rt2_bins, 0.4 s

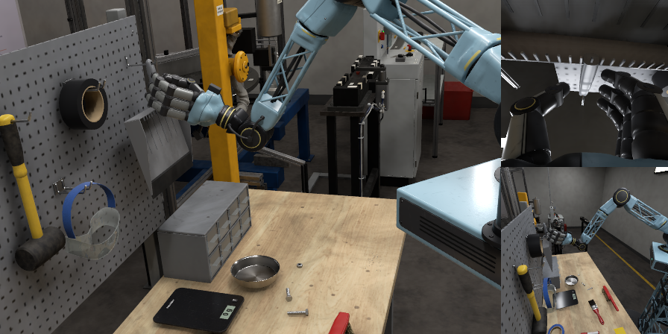R 884 432 1531, 60 65 46, -72 70 -5, 53, tips 0 -39 175, 30 37 178, 0 37 178, -30 37 178. Camera -595 848 1883, 85 -37 -37, -43 -90 -8

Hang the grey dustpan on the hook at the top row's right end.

0 83 82 117 128 128 128 109 128 117 128 128 139 128 128 139 128 128 139 128
